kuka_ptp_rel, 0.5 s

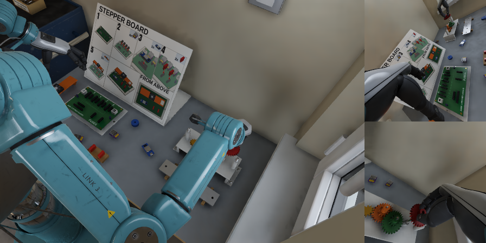R joints -32 44 40 105 42 -58 19, 306 -605 143, 2 -1 -100, 85 -52 2, 11, tips 15 32 125, 22 58 125, 4 59 125. L joints 39 20 -59 119 33 -79 18, 367 -15 180, 0 0 -100, -59 80 0, 96, tips 15 12 123, 21 -106 124, 4 -106 125. Torso joints 407. Base. Camera -119 -539 786, 57 12 -81, 31 -95 7

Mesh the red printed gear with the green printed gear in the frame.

R: PTP_REL {A1 -1.19, A2 -2.56, A3 -0.11, A4 2.42, A5 -2.65, A6 1.13, A7 0.68}
R: GRIP(0.0)
